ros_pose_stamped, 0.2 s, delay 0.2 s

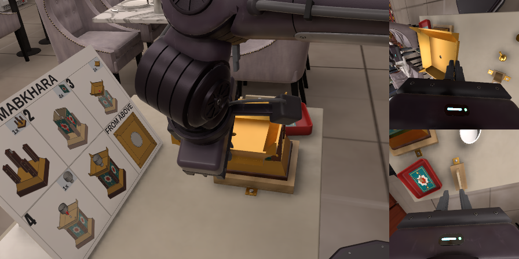R 539 -139 910, -4 0 -100, 99 -12 -4, 26. L 417 358 997, 2 -62 -79, -2 79 -62, 2. Camera 297 763 1296, 31 -79 -53, -94 -32 -8
right_pose: {position: {x: 0.5390, y: -0.1388, z: 0.9105}, orientation: {x: -0.748, y: -0.664, z: 0.014, w: 0.015}}
right_gripper: {position: 0.0260}
left_pose: {position: {x: 0.4169, y: 0.3576, z: 0.9971}, orientation: {x: -0.015, y: 0.945, z: -0.327, w: 0.005}}
left_gripper: {position: 0.0020}

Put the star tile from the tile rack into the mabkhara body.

right_pose: {position: {x: 0.5568, y: -0.1346, z: 0.8882}, orientation: {x: -0.696, y: -0.718, z: 0.000, w: -0.001}}
right_gripper: {position: 0.0230}
left_pose: {position: {x: 0.4163, y: 0.3574, z: 0.9975}, orientation: {x: -0.015, y: 0.944, z: -0.330, w: 0.005}}
left_gripper: {position: 0.0002}
